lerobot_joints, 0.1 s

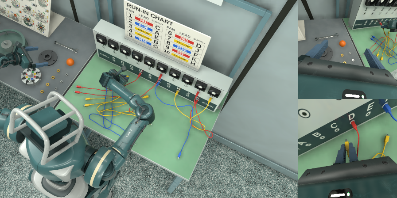R joints 93 10 -102 85 -128 81 97, 586 -17 82, 64 -17 -75, -25 -97 1, 11. L joints 79 111 -75 120 -60 38 -28, 416 413 211, 75 -39 -53, -46 -89 0, 110. Torso joints 360. Base. Camera -130 -476 1593, 39 16 -90, 47 -88 4
{"right_j1.pos": 93.0, "right_j2.pos": 9.6, "right_j3.pos": -102.3, "right_j4.pos": 85.3, "right_j5.pos": -127.9, "right_j6.pos": 81.4, "right_j7.pos": 97.2, "right_grip.pos": 10, "left_j1.pos": 79.3, "left_j2.pos": 110.8, "left_j3.pos": -75.0, "left_j4.pos": 120.2, "left_j5.pos": -60.3, "left_j6.pos": 38.3, "left_j7.pos": -28.4, "left_grip.pos": 100, "t1.pos": 359.5, "forward.pos": 0.0, "left.pos": 0.0, "turn_left.pos": 0.0}

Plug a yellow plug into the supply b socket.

{"right_j1.pos": 92.2, "right_j2.pos": 5.8, "right_j3.pos": -104.3, "right_j4.pos": 81.7, "right_j5.pos": -131.4, "right_j6.pos": 72.8, "right_j7.pos": 92.3, "right_grip.pos": 0, "left_j1.pos": 79.3, "left_j2.pos": 110.8, "left_j3.pos": -75.0, "left_j4.pos": 120.2, "left_j5.pos": -60.3, "left_j6.pos": 38.3, "left_j7.pos": -28.4, "left_grip.pos": 100, "t1.pos": 359.5, "forward.pos": 0.1, "left.pos": 0.0, "turn_left.pos": 0.0}
